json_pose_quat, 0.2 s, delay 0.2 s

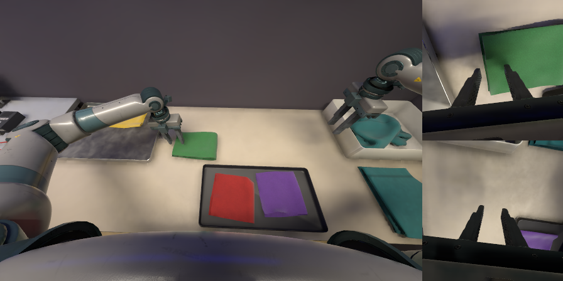R 538 -493 181, 0 0 -100, -100 1 0, 39. L 541 186 42, -1 -14 -99, -4 -99 14, 52. Base. Camera 128 0 659, 56 2 -83, 3 -100 0
{"right": {"position": [0.538, -0.493, 0.181], "rotation": [0.002, 0.705, -0.709, 0.001], "gripper": 0.039}, "left": {"position": [0.541, 0.186, 0.042], "rotation": [0.070, 0.997, -0.019, -0.005], "gripper": 0.052}, "base": [0.000, 0.000, 0.000]}

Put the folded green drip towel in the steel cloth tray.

{"left": {"position": [0.544, 0.182, 0.020], "rotation": [0.089, 0.996, -0.022, 0.000], "gripper": 0.054}}
